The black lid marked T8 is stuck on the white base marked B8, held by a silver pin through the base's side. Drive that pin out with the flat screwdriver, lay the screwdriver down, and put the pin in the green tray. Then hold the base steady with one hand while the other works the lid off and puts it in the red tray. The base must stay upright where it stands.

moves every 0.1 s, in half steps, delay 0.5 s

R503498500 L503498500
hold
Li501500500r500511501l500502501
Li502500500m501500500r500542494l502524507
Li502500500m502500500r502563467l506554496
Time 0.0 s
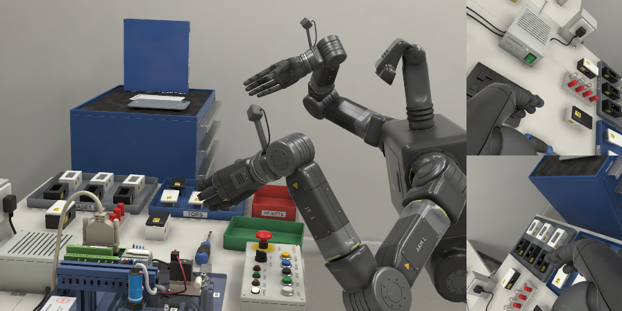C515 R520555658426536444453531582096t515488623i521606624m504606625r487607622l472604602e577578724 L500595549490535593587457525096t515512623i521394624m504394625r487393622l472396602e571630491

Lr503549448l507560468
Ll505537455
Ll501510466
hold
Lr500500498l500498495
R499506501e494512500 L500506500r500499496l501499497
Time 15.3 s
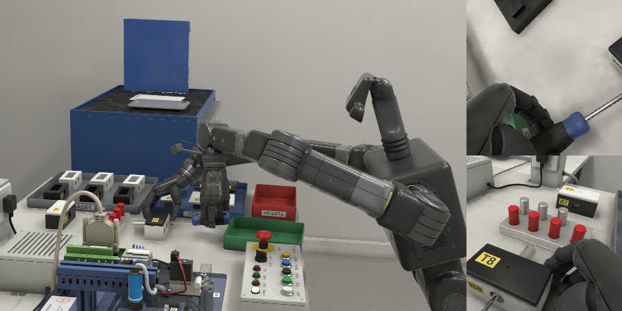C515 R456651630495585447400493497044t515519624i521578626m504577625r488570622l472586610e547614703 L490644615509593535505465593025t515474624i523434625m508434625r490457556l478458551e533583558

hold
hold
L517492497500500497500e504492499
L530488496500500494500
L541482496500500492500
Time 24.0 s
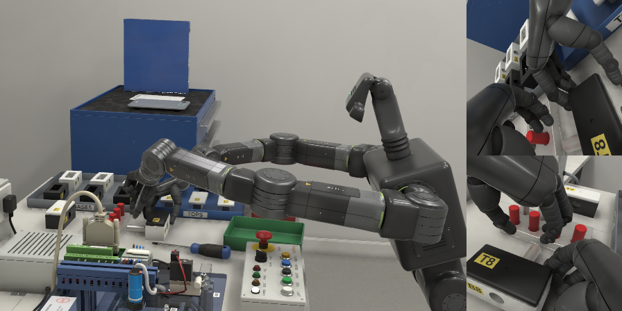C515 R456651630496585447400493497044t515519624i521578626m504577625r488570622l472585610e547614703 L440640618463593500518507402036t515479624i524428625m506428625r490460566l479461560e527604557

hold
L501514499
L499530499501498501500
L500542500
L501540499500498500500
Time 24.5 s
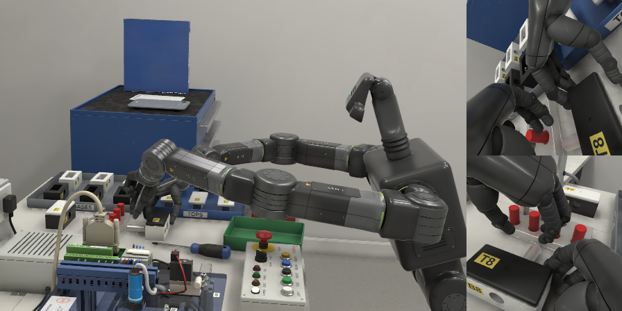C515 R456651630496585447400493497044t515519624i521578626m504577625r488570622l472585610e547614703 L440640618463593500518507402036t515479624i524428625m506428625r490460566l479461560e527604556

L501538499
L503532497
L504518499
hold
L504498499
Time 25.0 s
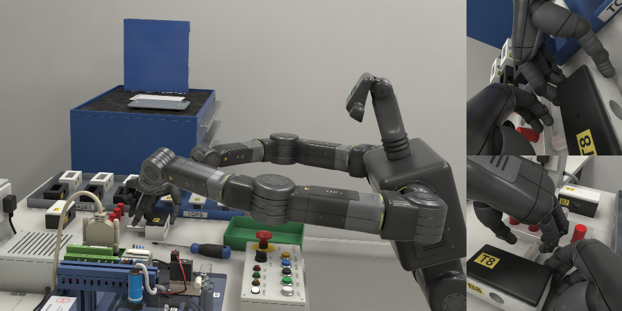C515 R456651630496585447400493497044t515519624i521578626m504577625r488570622l472585610e547614703 L440648618463593500519507402036t515479624i524428625m506428625r490460566l479461560e527608556

Lt500497500i500502500m500503500
Lt500495500i500504500m500505500
Lm500505500
Lt501495500i500504500m500505500
Lt501496500i500504500m500505500
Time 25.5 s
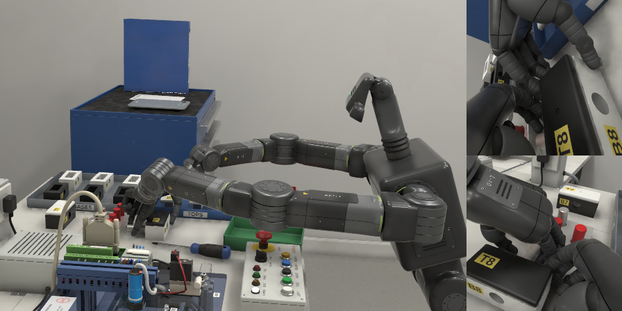C515 R456651630496585447400493497044t515519624i521578626m504577625r488570622l472585610e547614703 L439653618463593499519507402036t515479624i524428625m506428625r490460566l479461560e527611556

L506498497t500496500i500504500m500505500
Lt500496500i500504500m500505500
Lt500496500i500504500m500505500
Lt500501500i500504500m500500499
Li500505500m500500499
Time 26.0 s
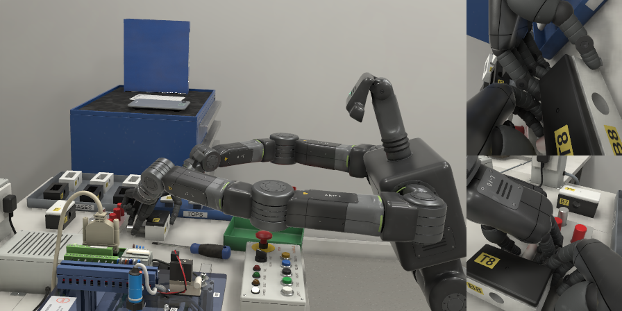C515 R456651630496585447400493497044t515519624i521578626m504577625r488570622l472585610e547614703 L439653618463593500519507402023t515472624i524433625m506435625r490460566l479461560e527611557

Li500505500
Li500505500
Lt500499500i499502500
Lt501491498i499504499m500503499r500500499l500500499
Lt502483495i498507497m500507497r500500497l500500497
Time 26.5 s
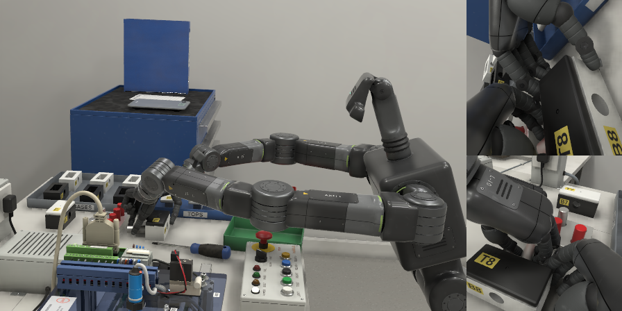C515 R456651630496585447400493497044t515519624i521578626m504577625r488570622l472585610e547614703 L439652618463593500519507402018t515471624i524439625m506438625r490460566l479461560e527611556

Lt502479493i498510496m500509496l501500497
Lt502481494r500500497
Li498511496r500500497l501499497
hold
Lr500500497l500500498
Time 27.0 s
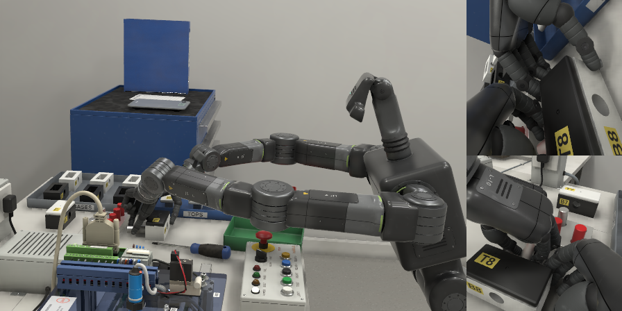C515 R456651630496585447400493497044t515519624i521578626m504577625r488570622l472585610e547614703 L439652618463593500519507402015t515470624i524441626m506440625r490460565l479461558e527611556

Lr500499497l500500498
hold
L504488496
L504468496r500499498l500499498
L507442499t502484496i499510497m499506498
L511424500t501487496i499508497m499505498e503458506
L525426497r499499499l500499499e502456479
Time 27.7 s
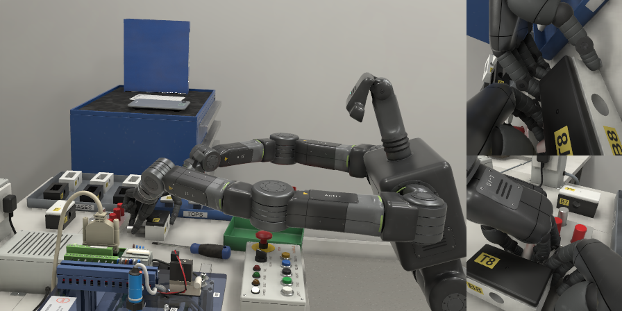C515 R456651630496585447400493497044t515519624i521578626m504577625r488570622l472585610e547614703 L439653618463593500519507402013t515469624i523441626m507440624r490459558l479460553e527611556

L548444492500502497500m500504499
L571462490t503488497i498509497m500503499r499499499
L591482490500504497500t502496499i500503499
L608494490500504497500t501498500i500501500m500501500r500499500e514480405
L615502489500504494500t500507503i501497502m500499502r501502510l501503509e521478413
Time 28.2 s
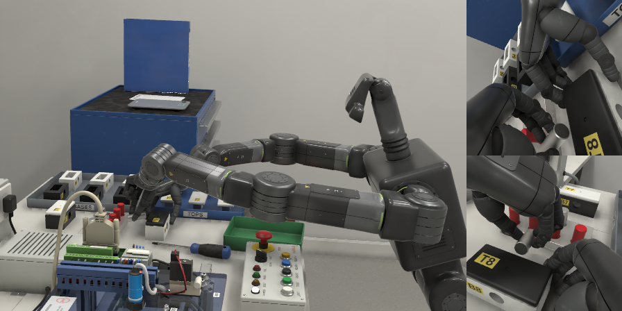C515 R456651630496585447400493497044t515519624i521578626m504577625r488570622l472585610e547614703 L441640618463593499519507402012t513468624i524440626m506441624r490458556l478459551e527603554

L616502490501502496500t499504503i501499502m500501502e524476424
L608502490503500497500i501501502m500502502r500502508e525480434
L569500494t500498501i500504500m500504500e515490463
Lt500496500m500504500e504498490
Lt500495500i500503500
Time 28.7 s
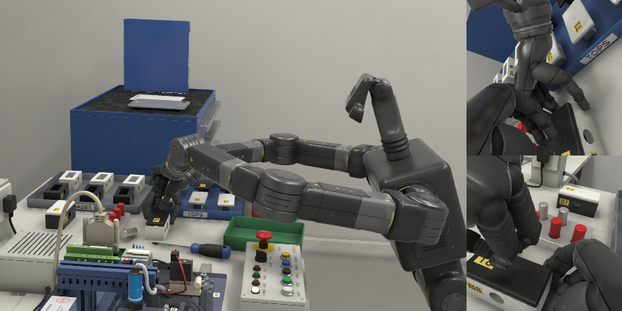C515 R456651630496585447400493497044t515519624i521578626m504577625r488570622l472585610e547614703 L464635616465594500517506402000t516459622i523446624m506445624r490458558l478460553e530596530

Lt500497499i500502499m500501499
Lt501489496i498507497m500505497r500499498l500499498
Lt502482493i497510496m499509496r500500497l501500497
Lt502485495i499503499m500504499r500500498l501500498
Lt502490497i500496501m500504498r500500499
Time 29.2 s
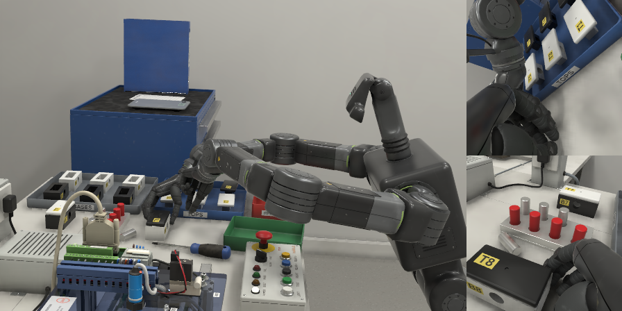C515 R456651630496585447400493497044t515519624i521578626m504577625r488570622l472585610e547614703 L478636614466594501517508402000t515459624i524448626m506449625r490460566l479461559e534593521

Lt501509502i502480505m499511486
Lt500526503i500462503m499513469r500500501
Lt499548500i494449498m500507457r500500502l500500501
Lt499543498i492462496m501497468r500500502l500500502
Lt500528496m501495485r500500502
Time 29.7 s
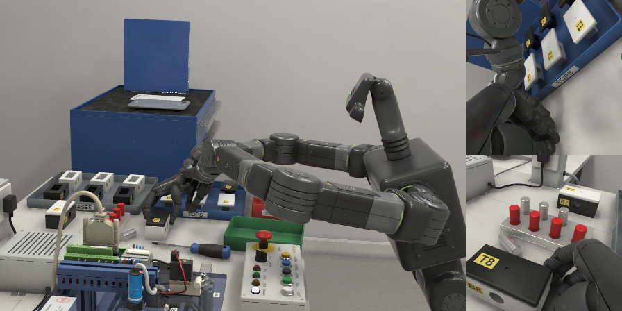C515 R456651630496585447400493497044t515519624i521578626m504577625r488570622l472585610e547614703 L478636614466594501517507402000t514457624i523451625m506450625r490460563l479461557e534593521

Lt501512497i497491497
Lm500498497l500500501
Li499498499
L501498499t500495501i499501500
L486498494500492503500t500489501i500507501
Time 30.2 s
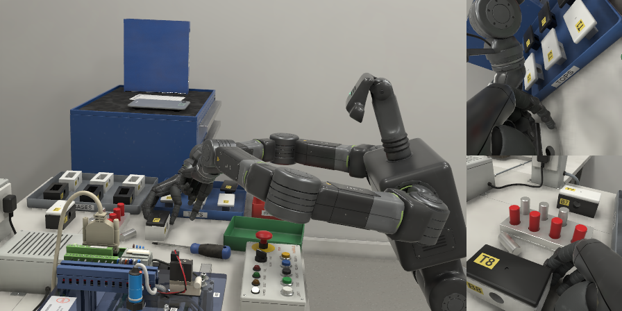C515 R456651630496585447400493497044t515519624i521578626m504577625r488570622l472585610e547614703 L478636614466594501517507402064t514508624i517398625m506458578r490460566l479461559e534593521

L465498490500484503500t500485501i500512502
L438498485500474503500t500488500i500515501
L418498479500466506500t500488500i500513500
L407498479500462506500t500487500i500511500e488494545
L404500479498462507500t500486500i500512500
L403504483498464507500t500489500i500512500
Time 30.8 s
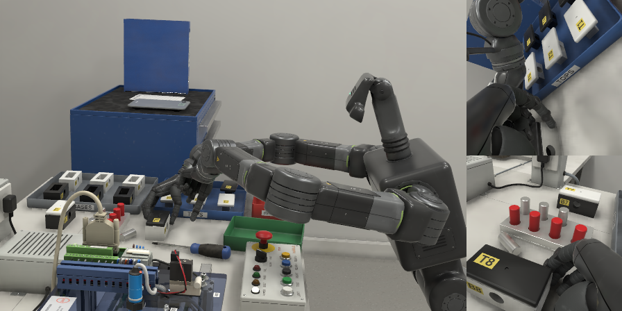C515 R456651630496585447400493497044t515519624i521578626m504577625r488570622l472585610e547614703 L476636614465594500520508402060t515503624i515400625m506456575r490460566l479461560e533592522

L405508489500468506500t500498500i500503500m500500499
L419510495500474506500t500503500i500501500
L442506498500480506500t500498500i500503500
L467502498t500494499i500508499r500500499l500500499
L487498498500496503500t500499500i500501500m500500501r499500500l501500500
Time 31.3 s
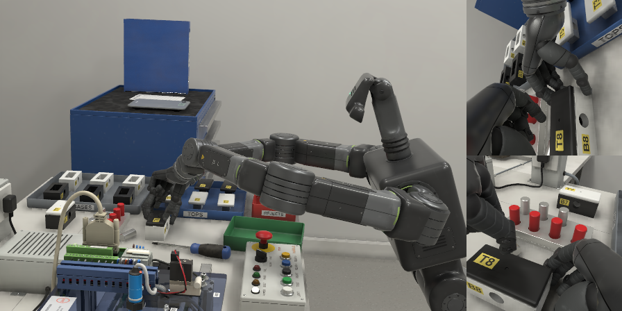C515 R456651630496585447400493497044t515519624i521578626m504577625r488570622l472585610e547614703 L454636609464593489548508413029t515483625i515421626m506456575r490460566l479461560e530592533

Lt500498500i500502500r499500500l501500500
Lt500501500i500499500r500500501l500500501
L504498499
L504506499
L504526499499498499500r500500499e498510510
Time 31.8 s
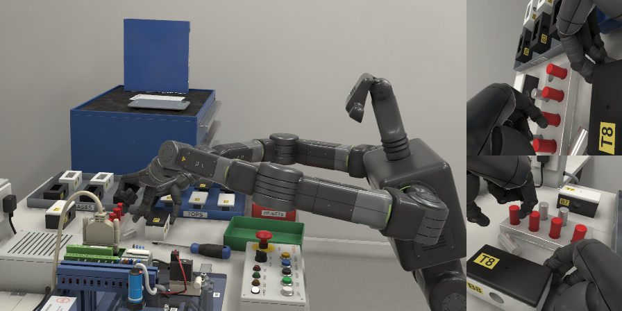C515 R456651630496585447400493497044t515519624i521578626m504577625r488570622l472585610e547614703 L438639607464592483562509422021t515478624i516429625m506456574r490460566l479461559e528596545

L506544500497498497500e496516513
L506552500497498497500
L506552500
L501542499
L503532497
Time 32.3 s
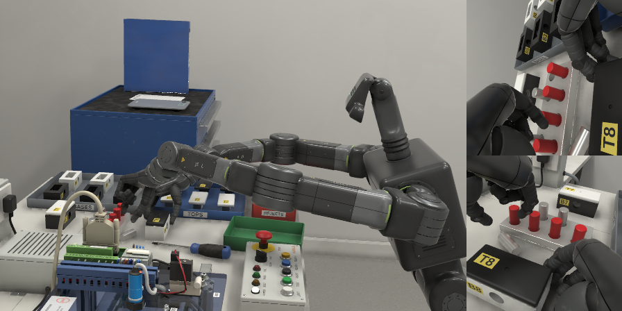C515 R456651630496585447400493497044t515519624i521578626m504577625r488570622l472585610e547614703 L438641607464592482562509422022t515479624i516427625m506456575r490460567l479461560e528597545

hold
L504506499i499500500
Lt501499500
Lt501496500i499504500
Li500504500
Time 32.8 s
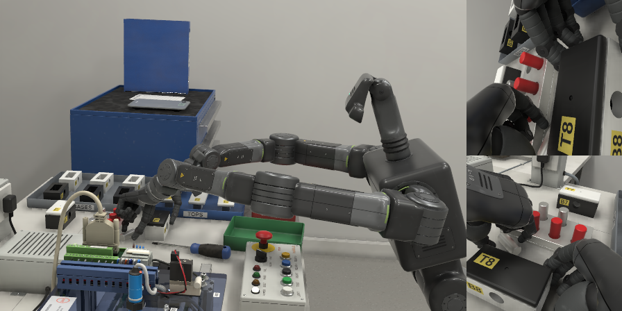C515 R456651630496585447400493497044t515519624i521578626m504577625r488570622l472585610e547614703 L438653607465592481563508423022t514479624i516427625m506456575r490460566l479461560e527602545

L501504499500500500500i500505500
L501504499t502496500i500505500
Rt505538487m500483494 Li500505500
Li500505500
Lt502496500i500505500
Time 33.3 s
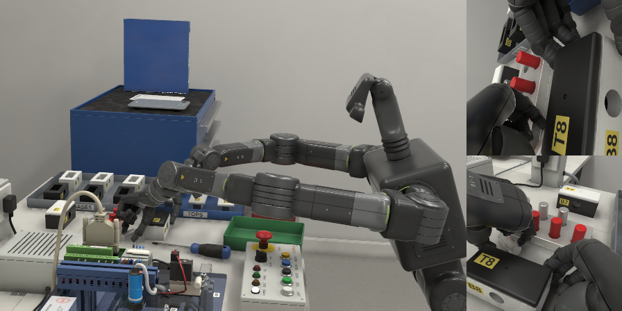C515 R456651630495585447400493497044t515519624i521578626m504577625r488570622l472585610e547614703 L438653607465592480563507423019t513477624i515430625m506456574r490460566l479461560e527602545

Li500505500
Lt502496500i500505500
Lt503495500i501505500
Li501506500
Lt503496500i501504499l500500499
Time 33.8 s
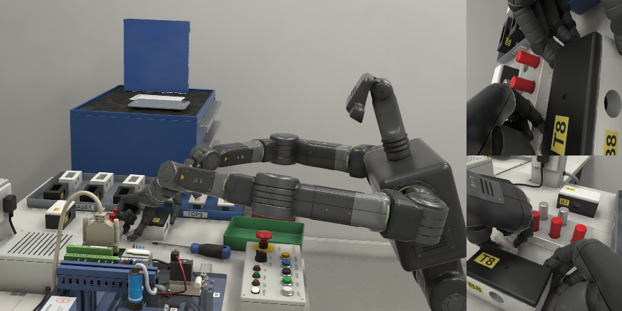C515 R456651630495585447400493497044t516518624i521578626m504576624r488570622l472585610e547614703 L438653607465592480563507423014t513476624i515437626m506456574r490460566l479461560e527602546

Rt503538487m501484495 Lt503489498i501510496m500500497r500500498l500500498
Lt504481495i503516493r500500497l501500497
Lt505478494i503516493m500500497r500500497
Lt505477493i503517493m500500497r500500497l501499497
Lt506479494m500500497r500500497
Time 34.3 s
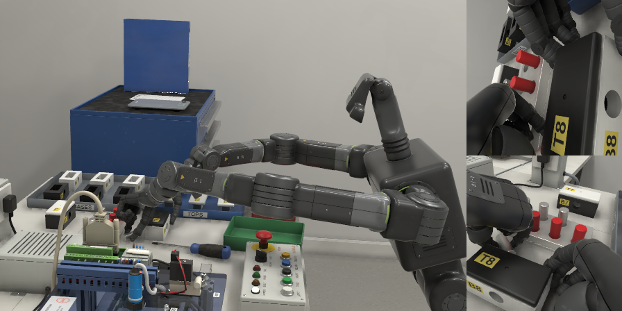C515 R456651630495585447400493497044t516518624i521578626m504576624r488570622l472585610e547614703 L438653607465592480563507423010t513474624i516442626m506456575r490460566l479461560e527602546

Lt506479494m500500497r500500497l500500498
Lm500500497r500500497l500500498
hold
Lm500500497r500499498l500499498
L503496497
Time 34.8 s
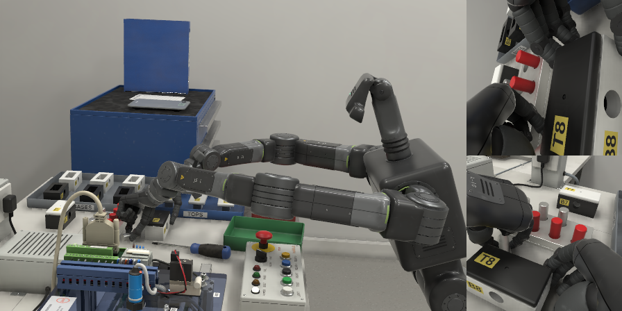C515 R456651630495585447400493497044t516518624i521578626m504576625r488570622l472585610e547614703 L438653607465592480563507423007t512472624i518445625m506456569r490460561l479460555e527602546

L504480499t507479494m501500497r500499498l500499498
L504460499t506480494i501515494
Rt502538487 L504440499t505486497i500510497m500499498r500499499l500499499
L514432497500502500500t504490498i500507498l500499499e507468499
L535432499499504499500r499498499
L561440499497510497500i501510497
L589468503496516496500t501490497i501510496
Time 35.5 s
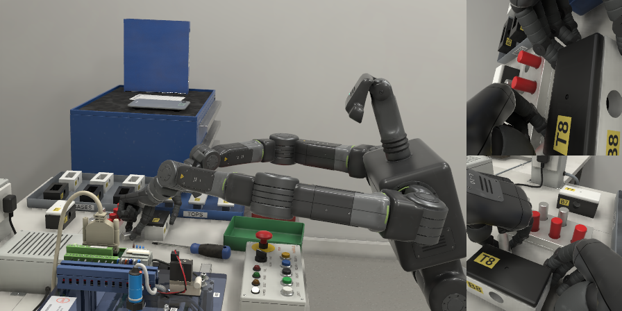C515 R456651630495585447400493497044t516518624i521578626m504576625r488570622l472585610e547614703 L438650607465592480563507423007t513472624i517444625m507456564r490459557l478459552e527600545

L609490503494518494500t501488497i502512496e519472437
L617502503496518493500t501486496i503514495e519474442
L622502502497518494500t501483495i503516494e523472444
L620504500499516496500t501481495i503518493
L619500502500516497500t502480494i503520492
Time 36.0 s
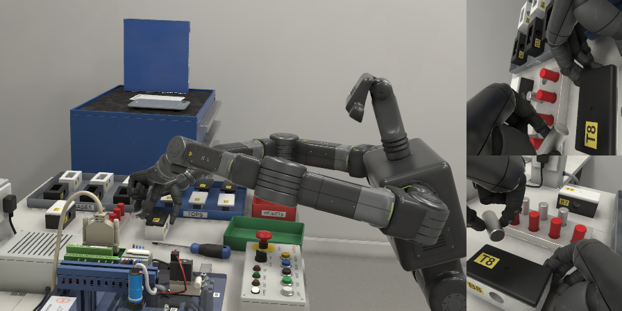C515 R456651630495585447400493497044t516518624i521578626m504576625r488570622l472585610e547614703 L449636608465592481558505419008t516472624i516442626m506455563r490457556l478458551e530590537

L620502503501514496500
L619500502503514497500i499520491e522488462
L620498500504512501500t507481494i493518491e525482462
L620500500506510503500t510482494i492518490e522486468
L620498500508508503500t512483494i492519490e517496472
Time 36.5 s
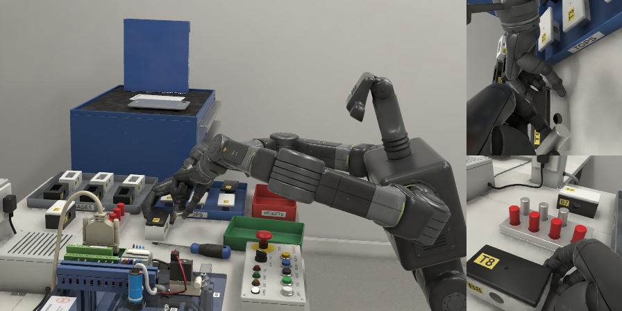C515 R456651630495585447400493497044t516518624i521578626m504576625r488570622l472585610e547614703 L478637608465592484545502411007t514471624i521443626m506455563r490457556l478458551e536583522

L617502500510506504500t513482494i496519490e513500476
L606514500511504506500i501517493e504510484
L585532501508504506500t505478493i503515494e493520496
L551550501t500478493e482532504
L521558499e479542507
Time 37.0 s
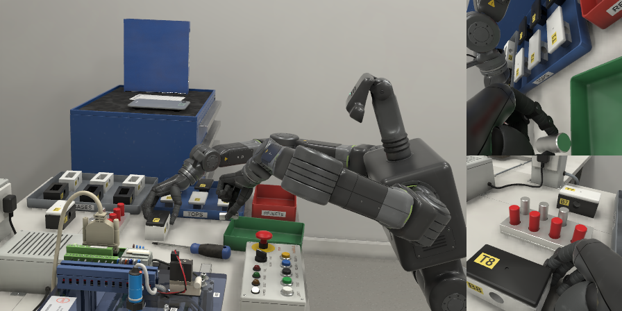C515 R456651630496585447400493497044t516518624i521578626m504576625r488570622l472585610e547614703 L508637609462592492536506407007t512472624i518444625m506455563r490457556l478458551e542580513

L507554499t498481494e480542508
L504542499t499490498i501510497e486532505
L503522500501500501500t501498500i500502500e493516504
Lt502501500i499500500e497508500
Lt503502500i500500499
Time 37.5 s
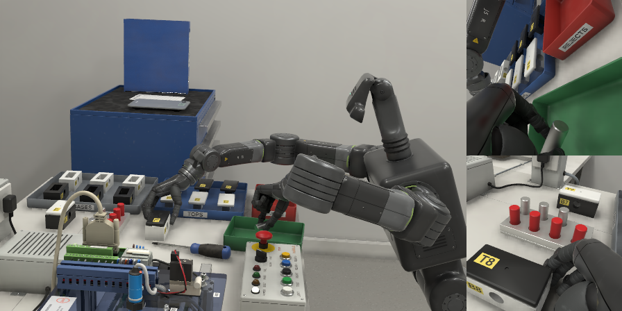C515 R456651630496585447400493497044t515518624i521578626m504576625r488570622l472585610e547614703 L525646609458591498534513407007t520471624i517443626m506455563r490457556l478458551e541585511

Lt503503500i500499499
Lt503503500i500498499
Lt502509500i499490499m500501503r500501502l500501502
Lt500512501i498487500m500500504r500501504l500501503
Lt499513501i498491500m500502508r501503505l501502506
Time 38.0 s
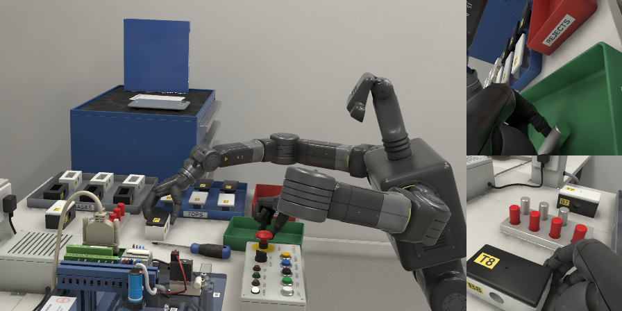C515 R456651630495585447400493497044t515518624i521578626m504576625r488570622l472585610e547614703 L526651609458591498534514407010t517472624i517441626m506455563r490457556l478458551e539589512

Lt499512501i499497500m500501507r500501506l501501503
L500496497t500513500i500497500m500500506
L500480497t500511500m500500502r500499503l500500502
L501460499t501508500m500500502r500500502
L501440499t500497501r500500502
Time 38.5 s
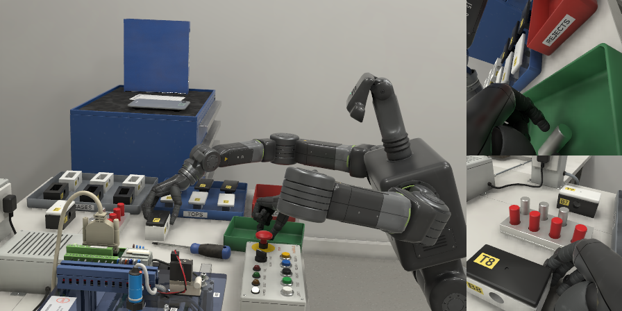C515 R456651630496585447400493497044t515518624i521578626m504576625r488570622l472585610e547614703 L526651609458591498534514407021t516478624i515428625m506456568r490459560l478460554e539589512

L503436500t500492501l500500502
L503446500t500490500
L501462501e513476499
L500480500l501501501e508484500
hold
